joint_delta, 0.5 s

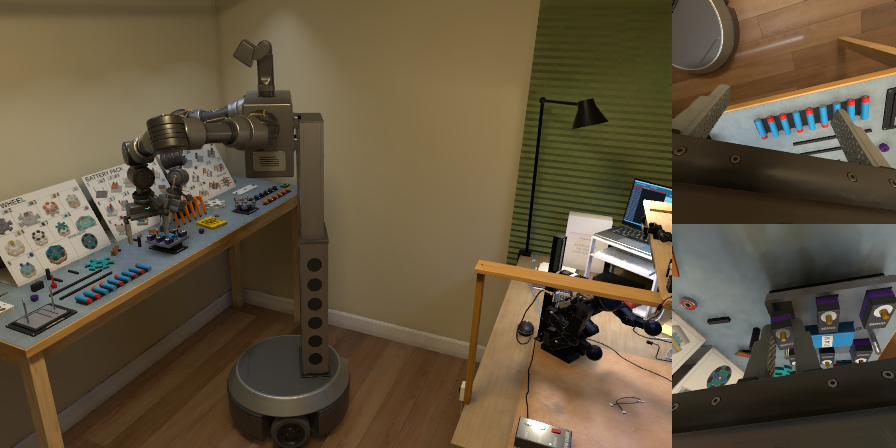R joints 80 16 -116 105 -46 -33 110, 490 -53 78, 31 25 -92, -84 52 -14, 19. L joints 107 52 -124 116 -67 1 93, 450 370 203, 0 0 -100, 85 53 0, 110. Torso joints 886. Base. Camera -3 2101 900, -9 -93 -36, -100 10 0

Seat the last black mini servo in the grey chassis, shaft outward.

R491502497496508494491481 L500500500500500500500500 B500500500
